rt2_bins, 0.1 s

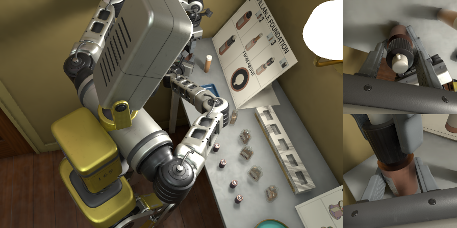R 531 246 38, 86 45 -26, 46 -89 0, 45. L 528 244 100, 0 0 -100, -29 -96 0, 50. Base. Camera -140 -389 943, 38 40 -83, 78 -63 5

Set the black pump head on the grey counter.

0 128 128 128 128 128 128 175 128 128 128 128 128 128 219 128 128 128
